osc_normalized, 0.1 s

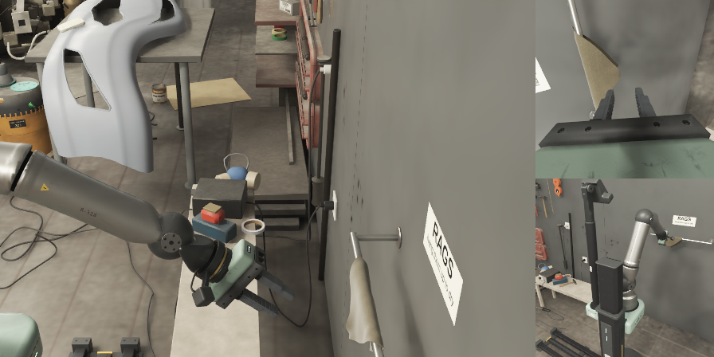R 660 -30 665, 79 0 -61, -61 0 -79, 36. Base. Camera 642 -864 1376, 0 87 -49, 100 0 0

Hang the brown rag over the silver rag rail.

[-0.038, -0.001, 0.015, 0.000, 0.000, 0.000, 0.34, 0.000, 0.000, 0.000]
